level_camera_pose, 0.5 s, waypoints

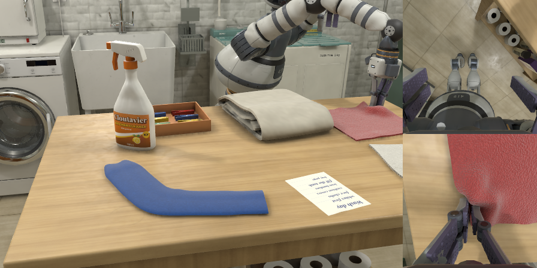R 556 424 1263, -8 100 -3, -96 -9 -27, 4. L 461 234 1567, 0 100 0, -56 0 -83, 120. Camera 1296, 0 39 92, 100 0 0
R639606566492600497404491473004 L615559642500600500444500417120

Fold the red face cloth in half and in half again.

R638605565491600498404491474000 L615559641500600500444500417120
